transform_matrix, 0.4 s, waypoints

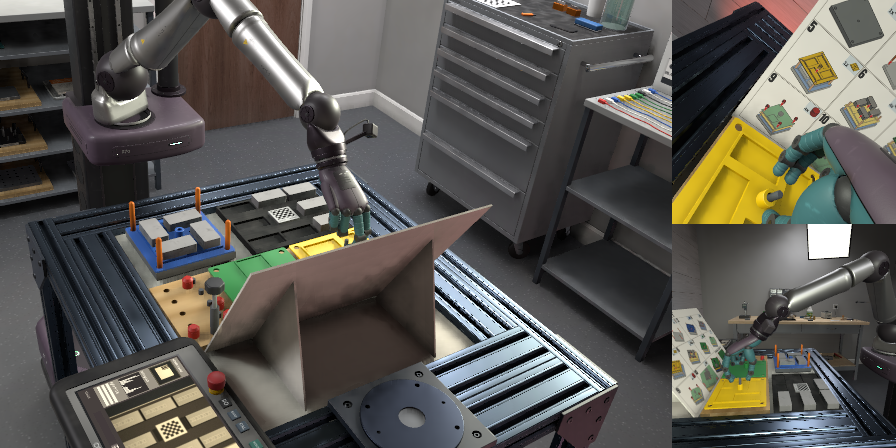R 710 217 921, 0 0 -100, 100 0 0, 32, tips 15 23 124, 23 71 125, 6 71 125, -10 40 66, -21 39 59. Base. Camera 1597 -443 1643, -69 49 -53, 53 84 9
matrix: 0.002 1.000 -0.002 0.710 1.000 -0.002 -0.003 0.217 -0.003 -0.002 -1.000 0.921; gripper: 0.032; thumb: 0.015 0.023 0.124; index: 0.023 0.071 0.125; middle: 0.006 0.071 0.125; ring: -0.010 0.040 0.066; little: -0.021 0.039 0.059
base: 0.000 0.000 0.000

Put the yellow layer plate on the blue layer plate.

matrix: 0.002 1.000 -0.002 0.710 1.000 -0.002 -0.003 0.216 -0.003 -0.002 -1.000 0.895; gripper: 0.033
base: 0.000 0.000 0.001
